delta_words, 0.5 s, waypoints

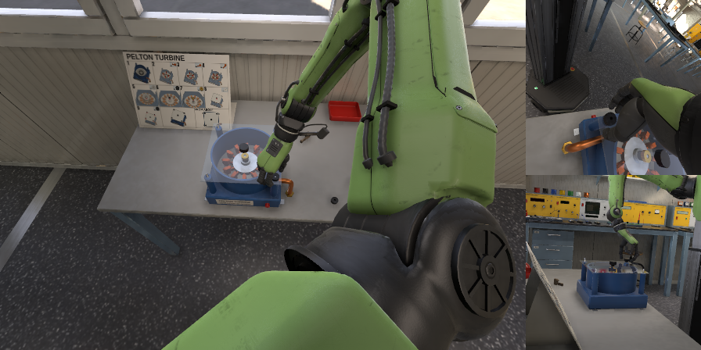R 37 570 364, 5 99 10, -68 11 -73, 40, tips 15 19 124, 24 74 125, 6 74 125, -10 41 66. Base. Head -37 57. Camera 747, 0 84 54, 100 0 0

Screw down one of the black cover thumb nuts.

R right 0 tipaway 0 close 13t500507500i500493500m500493500r500500499 B500500500
